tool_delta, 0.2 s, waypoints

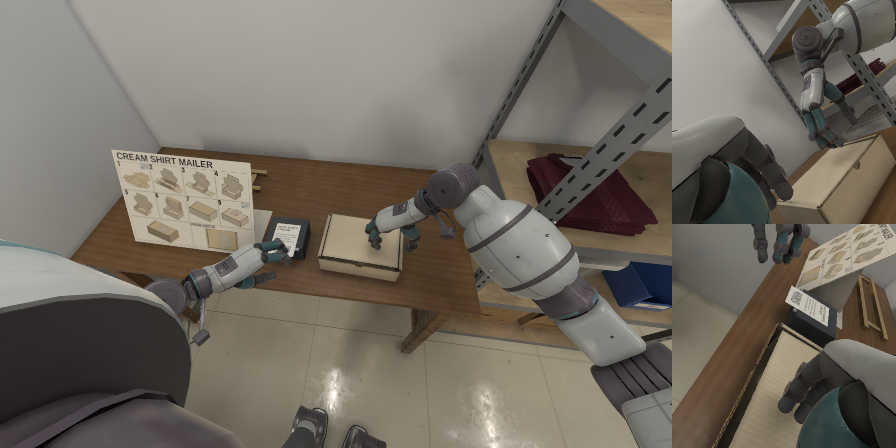R 160 628 392, 15 99 -2, -95 15 26, 66, tips 21 15 153, 30 101 154, 6 101 155. L -150 608 312, 45 80 38, -62 59 -52, 37, tips 21 -29 153, 29 -86 155, 6 -86 154. Base. Camera 755, 0 80 59, 100 0 0

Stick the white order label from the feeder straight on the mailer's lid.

R500500500500500500499t500500500i500500500m500500500 L497516501506486487499t500500500i500500500m500500500
